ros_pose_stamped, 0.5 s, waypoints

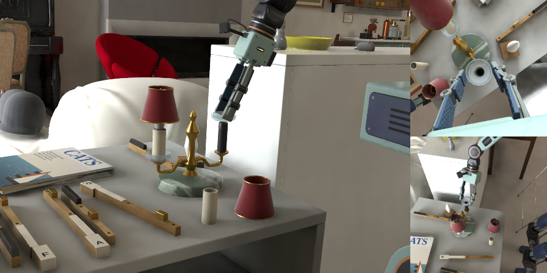R 596 103 178, 8 36 -93, 97 -24 -1, 57. Camera -404 650 384, 87 -43 -23, -43 -90 5
pose: {position: {x: 0.5956, y: 0.1032, z: 0.1779}, orientation: {x: -0.773, y: -0.605, z: -0.147, w: 0.121}}
gripper: {position: 0.0566}

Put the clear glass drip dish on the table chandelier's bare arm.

pose: {position: {x: 0.5961, y: 0.1022, z: 0.1315}, orientation: {x: -0.775, y: -0.603, z: -0.148, w: 0.119}}
gripper: {position: 0.0536}
